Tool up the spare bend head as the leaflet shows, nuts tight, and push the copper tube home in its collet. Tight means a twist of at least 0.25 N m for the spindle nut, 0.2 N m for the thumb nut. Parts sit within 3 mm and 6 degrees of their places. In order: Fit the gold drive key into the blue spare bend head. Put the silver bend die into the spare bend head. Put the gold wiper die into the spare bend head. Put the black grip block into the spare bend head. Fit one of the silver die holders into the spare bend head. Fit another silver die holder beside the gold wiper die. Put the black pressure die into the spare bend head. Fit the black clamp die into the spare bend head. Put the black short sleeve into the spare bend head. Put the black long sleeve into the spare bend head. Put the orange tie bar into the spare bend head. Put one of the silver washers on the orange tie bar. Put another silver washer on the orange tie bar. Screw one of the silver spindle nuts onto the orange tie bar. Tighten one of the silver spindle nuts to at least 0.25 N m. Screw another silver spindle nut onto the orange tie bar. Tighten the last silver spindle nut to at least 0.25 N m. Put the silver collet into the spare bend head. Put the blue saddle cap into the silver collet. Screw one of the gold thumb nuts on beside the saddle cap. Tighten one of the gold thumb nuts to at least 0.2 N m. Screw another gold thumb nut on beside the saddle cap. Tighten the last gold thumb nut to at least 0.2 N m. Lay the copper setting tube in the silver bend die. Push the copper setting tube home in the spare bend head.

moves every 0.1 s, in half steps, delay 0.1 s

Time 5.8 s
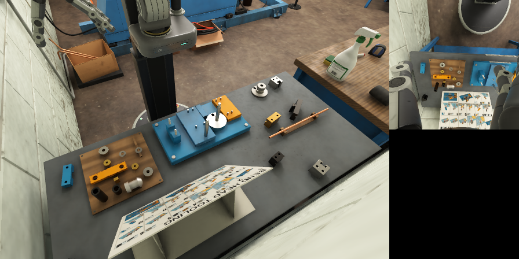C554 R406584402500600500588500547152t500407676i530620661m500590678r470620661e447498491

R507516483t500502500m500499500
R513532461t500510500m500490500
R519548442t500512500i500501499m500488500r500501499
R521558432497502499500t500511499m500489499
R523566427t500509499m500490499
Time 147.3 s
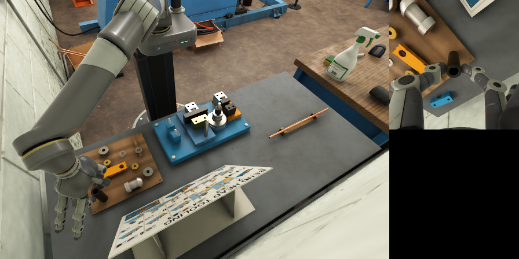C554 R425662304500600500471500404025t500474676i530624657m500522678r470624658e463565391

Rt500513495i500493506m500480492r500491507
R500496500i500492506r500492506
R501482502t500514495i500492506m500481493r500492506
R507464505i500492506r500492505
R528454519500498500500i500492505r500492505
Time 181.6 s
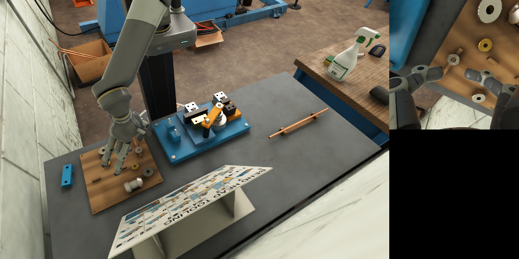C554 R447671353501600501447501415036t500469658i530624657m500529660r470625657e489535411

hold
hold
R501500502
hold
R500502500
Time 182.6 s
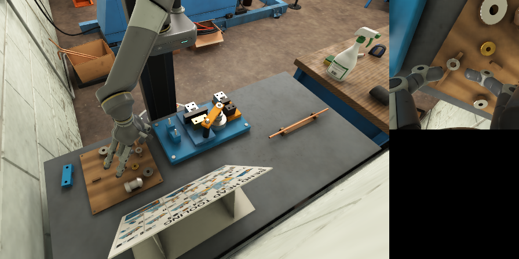C554 R448673353500600501447501415036t500469658i530624657m500529660r470625657e489536410

R502510499
R500510500
R500510500
R500510500e510510497
R500510500e510510497
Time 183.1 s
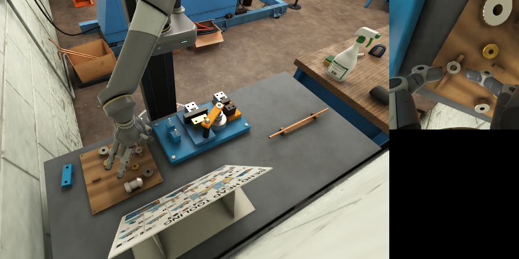C554 R448676353500600501447501415036t500469658i530624657m500529660r470625657e490538409

R502508499498500501500e501504497
R500508500
R501510502
R501508502
R500504500
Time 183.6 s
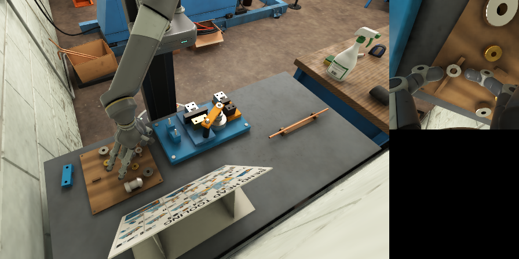C554 R448679353500600500447500415036t500469658i530624657m500529660r470625657e490539408

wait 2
Rt500504500m500496500
Rt500505500m500495500
Rm500495500
Rt500503500m500495500
Rt500503500m500495500
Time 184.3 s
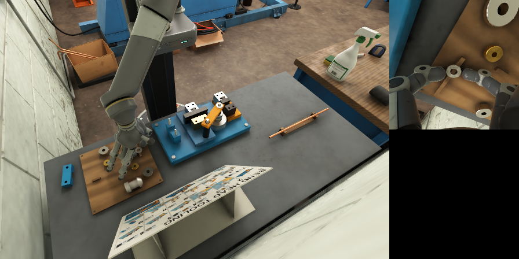C554 R448679353500600500447500415027t500474658i530624657m500524660r470625657e490540408

Rt500503500m500495500
Rt500503500m500495500
Rt500499499m500499499
Rt500501498i500498502m500497498r500497503
Rt500502498i500495504m500496497r500493506
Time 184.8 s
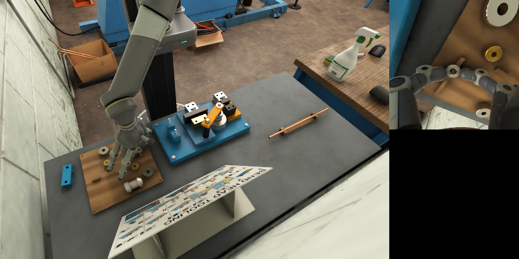C554 R448679353500600500447500415020t500475657i530623658m500519659r470624658e490539408

Rt500503499i500493506m500495498r500493506
Ri500492506m500496499r500492506
Ri500492506r500492506
Rt500503499i500492506r500492506
Ri500492505m500496499r500492505
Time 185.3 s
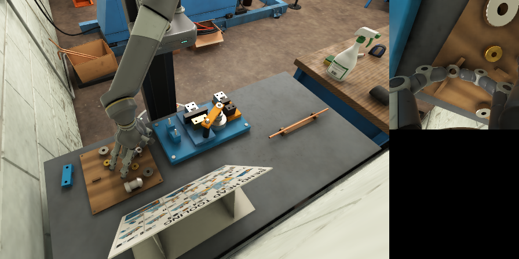C554 R448679353500600500447500415019t500476658i530612667m500518659r470612667e490539408

R500498500i500492505r500493504
R500486500i500492505
R503470501502502499500r500493504
R510450502502504499500i500494503r500493504
R522438504500504500500
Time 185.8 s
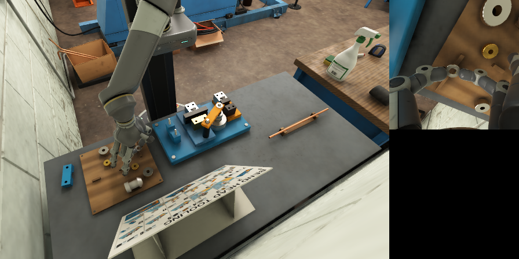C554 R449670353500600500445500416019t500476658i530601673m500518660r470602673e491536411

R549436511500506500500
R574442515501508502500
R587450520503510501500
R592456519502510499500e551480559
R593458518500508500500
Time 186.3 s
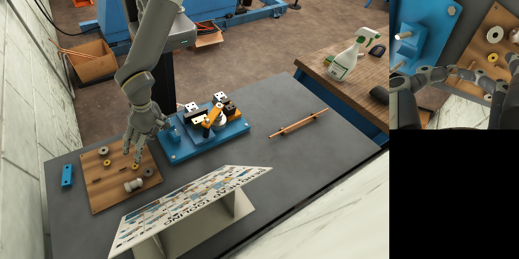C554 R471656358500600500438500421019t500476658i530600673m500518660r470600674e502526427

R596458519501508502500
R598458518502510499500
R595460518502510499500
R592458519502508499500
R592458519502508499500
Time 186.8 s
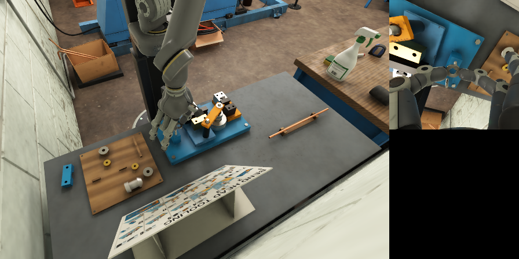C554 R495645362500600500432500427019t500476658i530600673m500518660r470600674e513521444

R587462520502508499500
R580468514500508500500e528502540
R567480512500506500500
R553494510502504499500
R531510506502502499500
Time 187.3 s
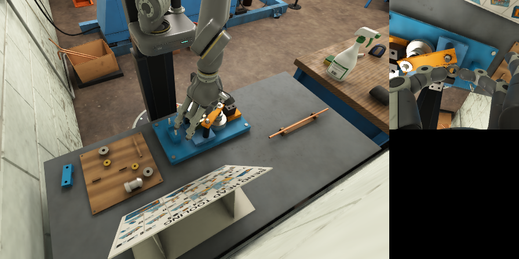C554 R516638366500600500427500431019t500476658i530600673m500518660r470600674e519522453

R508522503
R500516500
hold
R498500501t500504499m500496499
hold
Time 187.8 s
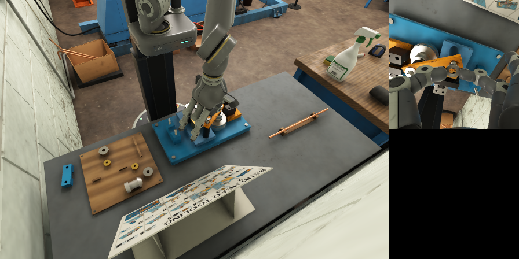C554 R517641367500600500427500432019t500476658i530600673m500518660r470600674e520523453

hold
hold
R500500500499500498500
R499504498496500497500
R498508496495500496500
R499508498497500495500
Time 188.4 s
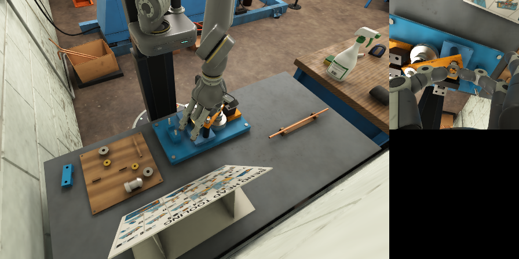C554 R517641367501600499427500432018t500476658i530600673m500518660r470600674e520522453

R497508499498502496500
R500510500
R500510500499500498500
R500510500
R500510500
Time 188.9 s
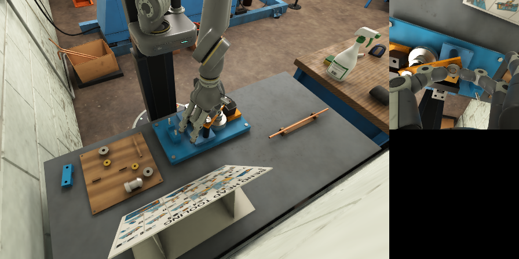C554 R517644366504600498427501432018t500476658i530600673m500518660r470600674e519523452

R500510500
R500510500
R500510500
R500508500
hold
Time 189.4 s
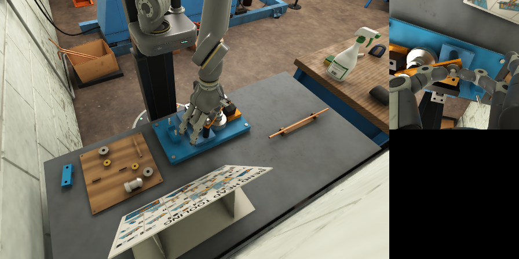C554 R517647366504600497427501432018t500476658i530600673m500518660r470600674e520524451

hold
R500500500
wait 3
Rt500502499m500497499
R500502500t500501500m500499500
Rt500499500m500501500
R500500500t500497500m500503500
R500492500t500495500m500504500
R500480500t500493500i500505498m500508500r500504498
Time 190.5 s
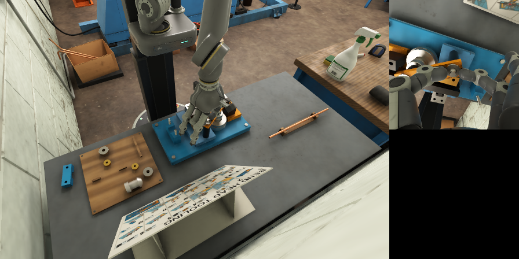C554 R517647366504600497427501432021t500475658i530600673m500520660r470600674e520523451

R500472500i500514492m500508500r500514491
R499472498i500518489r500516490
R499482498i500516489r500516489
Ri500511492r500512491
Ri500506495r500508493
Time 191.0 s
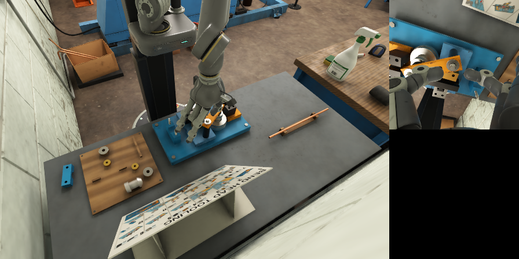C554 R517641366504600497427501432036t500469658i530619662m500528660r470618663e518521453

Ri500504497
Rr500503498
Ri500502498
Rt500498503i500499500m500503502r500499501
Rt500487512i500491507m500516512r500490508
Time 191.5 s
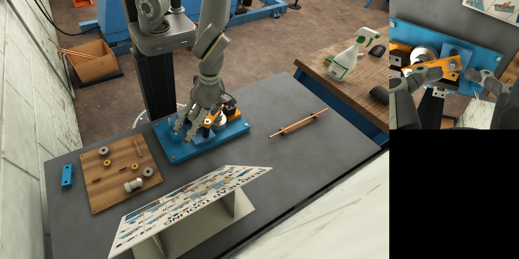C554 R517641366504600497427501432036t500469658i530624658m500528660r470625657e518521453

Rt500466520i500480514m500538519r500479515
Rt500448515i500473517m500547515r500473517
Rt500454507i500475514m500539506r500475514
Rt500471499
Rt500486497i500493503m500512498r500493503
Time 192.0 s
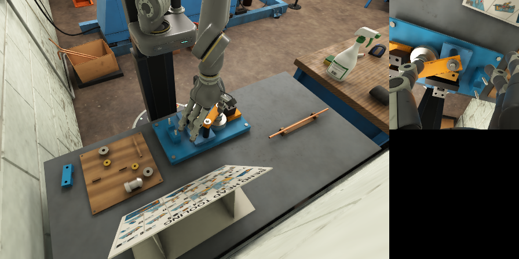C554 R517641366504600497427501432148t500412678i530593677m500584680r470593677e518521453

Rt500495498m500507499
Rm500505499
R496488500t500507499i500492500m500491499r500492500
R488468499t500511500i500488500m500488500r500488500
R466468495t500511499i500489499m500489499r500489499
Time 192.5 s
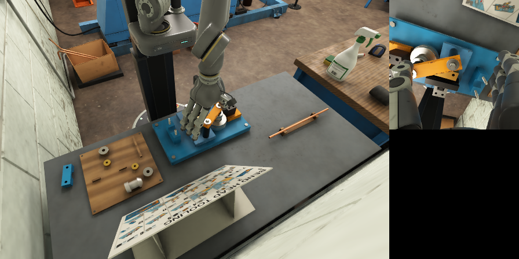C554 R516637366504600497427501432143t500415677i530582679m500581679r470583679e516519454

R431494489501504502500t500509499i500489499m500489499r500490499
R407516483501506502500t500507500i500489500m500489500r500489500
R399524483501506502500t500507500i500488500m500488500r500488500
R395522485501506502500t500507500i500487500m500487500r500487500e479506457
R392522485501508502500t500507499i500488500m500488500r500488500e477510453
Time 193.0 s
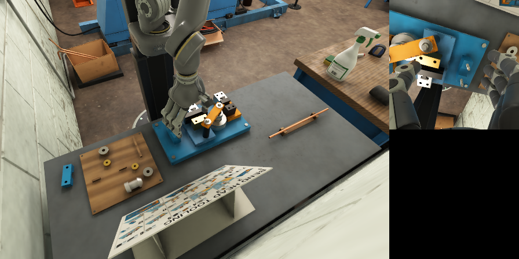C554 R494640363503600498424501435117t500425676i530566678m500566678r470567678e510518445

R394524484501508502500t500508499i500488500m500488500r500488500e473512449
R397524484501508502500t500509499i500488500m500488500r500488500e470514448
R397522484501510502500t500510500i500488500m500488500r500488500e470516448
R397522484501510502500t500511500i500488500m500488500r500488500e467518447
R397522484501510502500t500511500i500488500m500488500r500488500e463520447
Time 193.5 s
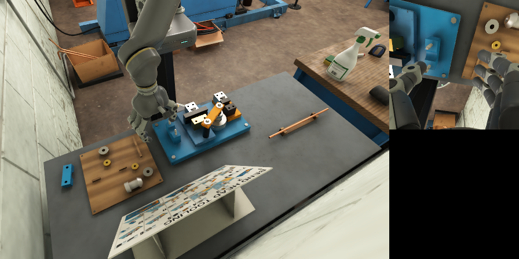C554 R465646359502600499419501442086t500437676i530548678m500547678r470548678e501523430

R394522484499508503500t500511500i500488500m500489500r500488500e459522447
R394522484499508503500t500510500i500495500m500495500r500495500e456524446
R395524485501508502500t500512500i500496500m500496500r500495500e452528444
R396524483501508502500t500512500e450530447
R399524483498508501500t500512500i500498500e447530451
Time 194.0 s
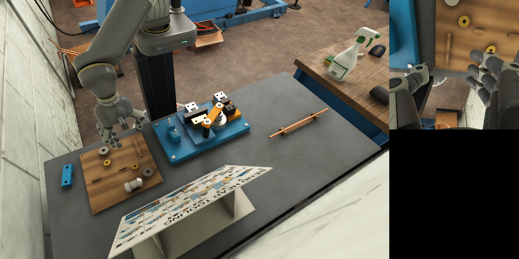C554 R435653354501600501415501448059t500453676i530536678m500536678r470536678e487530414

R409522487498506501500t500501500i500498500m500498500r500498500
R422518489499504503500t500503500i500497500m500497500r500497500
R442520492499504503500t500501500i500499500m500499500r500499500
R469528496t500505500i500499500m500499500r500499500
R488526499t500503500i500501500m500502500r500502500
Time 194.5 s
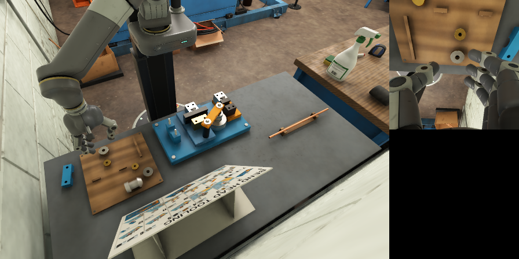C554 R414660351500600501412501452049t500461676i530533678m500533678r470533678e476538405

Rt500503500
Rr500501500
Rt500501500
R500500500
R500508500
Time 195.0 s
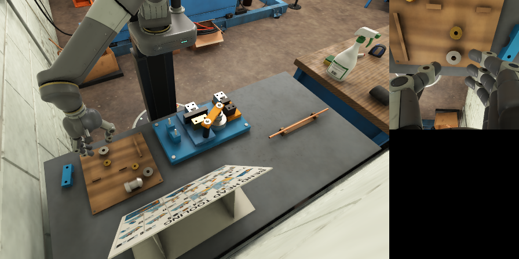C554 R413662351500600500412500453048t500463676i530534678m500535678r470534678e476538405

R500522500500502500500
R500534500
R502540499
R500538500
R500532500
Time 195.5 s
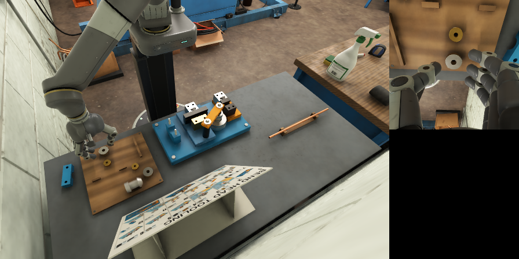C554 R413670351500600501412500453048t500463676i530534678m500535678r470534678e475543401

R500526500
R500520500
R500512500
hold
hold
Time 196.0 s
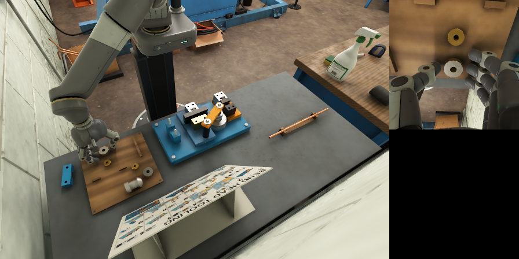C554 R413675351500600500412500453048t500463676i530534678m500535678r470534678e474546400

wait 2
Rt500509500i500492500m500492500r500492500
R500502500t500503500i500499500m500499500r500499500
Rt500511497i500494499m500494499r500494499
Rt500521493i500489497m500489497r500489497
Rt500527490i500485496m500485496r500485496
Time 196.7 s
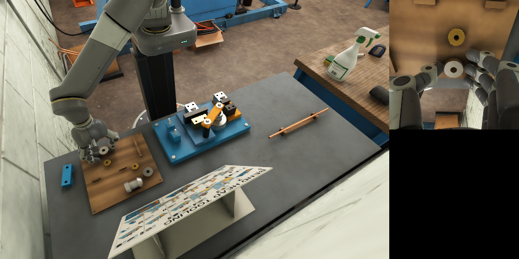C554 R413676351500600500412500453032t500474674i530524676m500530677r470524676e474546400

R501498502t500521492
R501482502t500519493i500492498m500480495r500492498
R503464501t500515495i500496500m500476494r500496500e509482513
R516444505500496500500t500512496m500474493e519468524
R536434513500492500500t500510497i500500501m500478495r500500501e529452537
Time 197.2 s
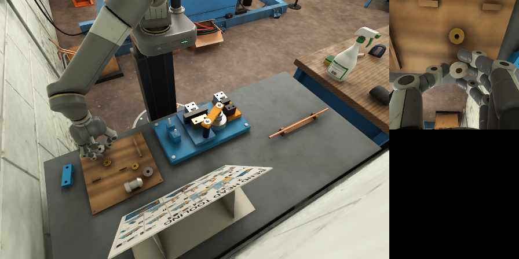C554 R416666352500600500413500451031t500479673i530514674m500534679r470514674e477541403

R568440521500480500500t500508498i500501501m500480496r500501501e540444549
R593456530502466499500t500506499i500503501m500482496r500503501e546444557
R604466533502458499500t500504499i500504501m500483496r500504501e546446562
R605470533500454500500t500503499i500504501m500485496r500504501
R605470533500452500500t500502500i500504502m500487497r500504502
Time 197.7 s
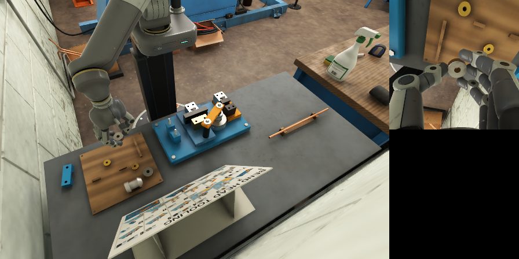C554 R439656359500600499432499427033t500476675i530518676m500532679r470518676e488525420

R606470534503450501500
R606472534503446501500i500502501m500487497r500502501
R607472532502444499500m500490497
R605472533502444499500t500504499i500502500r500502500
R605470533502444499500t500503499m500491498
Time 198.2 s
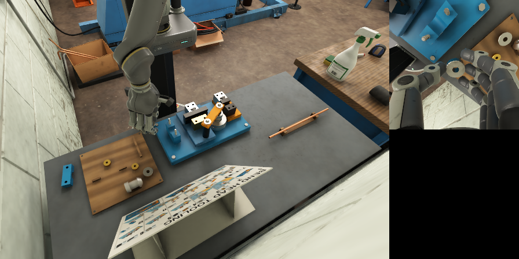C554 R469648369500600499478499403033t500473676i530521677m500530679r470521677e493513439

R605468533502444499500i500502500m500492498r500502500e508474557
R605468533502444499500m500491498
R606470534502446499500t500506498i500499500m500490497r500499500
R605470533500448500500t500507498
R607470532500450500500t500508497m500490497
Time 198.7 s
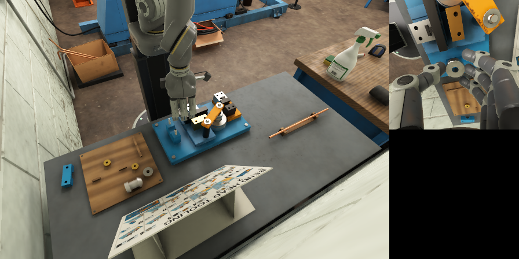C554 R498639378500600499531499405033t500473676i530522677m500529679r470522677e494506454

R607470532502452499500i500499500m500489498r500499500
R600472531502458499500
R592474528500464500500
R578484527500472500500t500506499m500488497e517502518
R563496521502480499500
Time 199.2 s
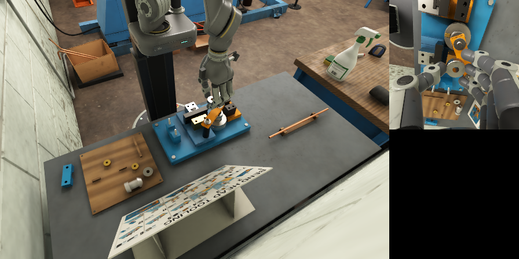C554 R525632386499600499564500423033t500474675i530521677m500530679r470521677e496505461

R535514511502488499500t500505499m500489497
R511524503m500490497
R500516500t500505499i500501500m500491497r500501500
R500504500t500504499
hold
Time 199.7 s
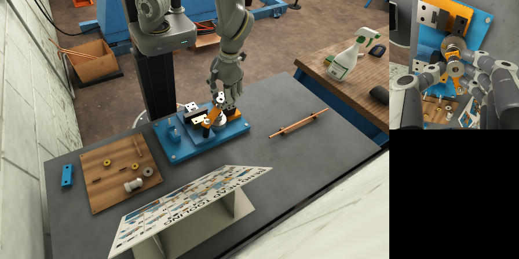C554 R530636388500600500568500427033t500473676i530521677m500529679r470521677e500507460

hold
hold
R496502502t500506498m500491497
R495506503
R496510502
R496510502i500499500m500490498r500499500
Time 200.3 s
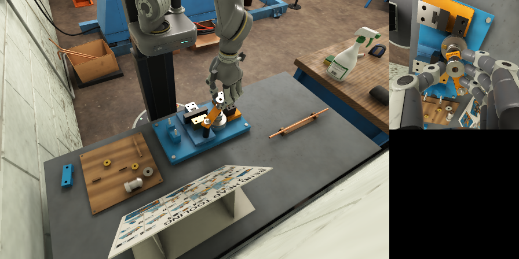C554 R529637388500600500568500427033t500473676i530522677m500529679r470522677e500507460

R497508504t500507498
R499506503
R500506500
R499508498t500506498
R499508498498500501500t500505499m500491498
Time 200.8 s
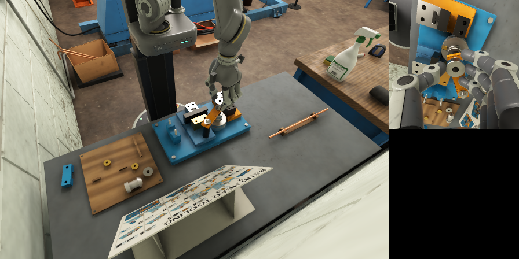C554 R529639389500600500568500427033t500473676i530521677m500530679r470521677e500507459

R500498500500500500500i500501500r500501500
hold
hold
hold
hold
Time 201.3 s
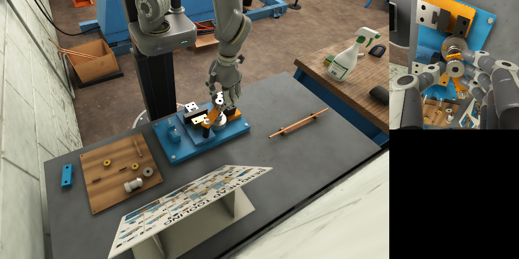C554 R529639389500600500568500427033t500473676i530522677m500530679r470522677e500507459

hold
R499500498498512501500t500503499m500495499
R499500498498530501500t500501500m500499500
R499500498500562500500
R501500497500594500500t500501500
R503500496500610500500m500499500
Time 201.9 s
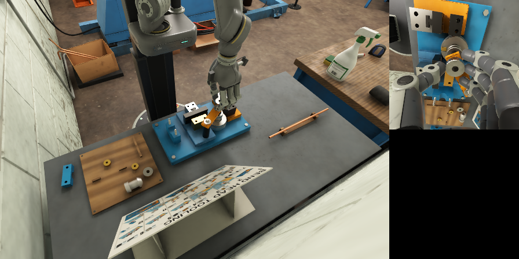C554 R529639388499600500527500404035t500472677i530522677m500530679r470522677e504509461

R503500496499612498500e543518522
R503500496499610498500
R503502496500610500500m500498500
R500502496500612500500t500504499m500497500
R498500496498612501500t500505499
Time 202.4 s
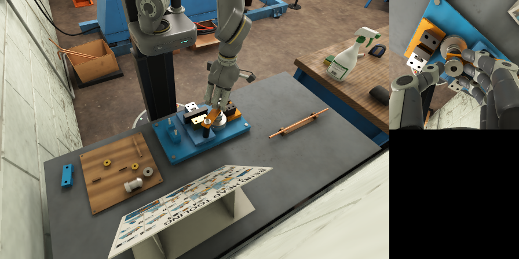C554 R530639388500600500436500423035t500470677i530522677m500528679r470522677e516514468

R499500498498612501500e554538533
R499502498500610500500t500506498
R496502497500610500500t500506498
R496500497498612501500t500506498
R497500499498612501500t500507498m500497499e559560530
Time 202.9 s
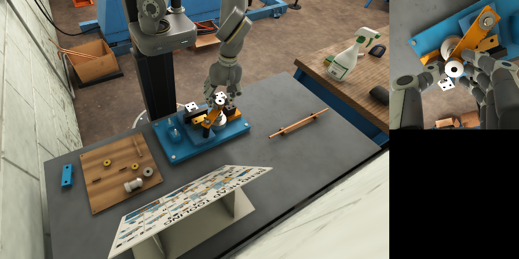C554 R530639387500600500402500520033t500471677i530522677m500528679r470522677e530526476

R497502499499612498500
R497502499499610498500t500507498
R496500500500610500500m500496499
R496500502500612500500t500507498m500495499
R498502501500608500500
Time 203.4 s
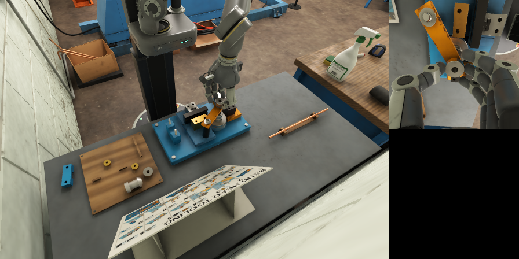C554 R529639387500600499483501599033t500472676i530522677m500529679r470522677e544544482

R498502501500586500500m500494499
R498500501500560500500
R500500500502532499500
Rm500493499
Rt500507498
